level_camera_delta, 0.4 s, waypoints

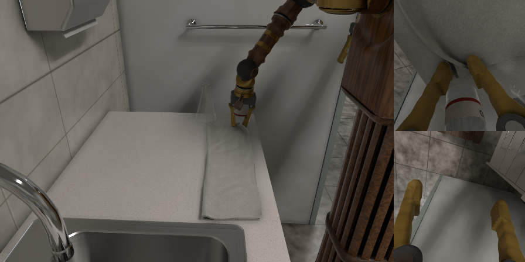R 559 281 1043, 0 100 -1, -100 0 6, 100. L 155 506 1007, -6 99 9, -100 -7 6, 24. Camera 538, 0 47 88, 100 1 0

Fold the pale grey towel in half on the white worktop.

R500500500 L519469494499497500514
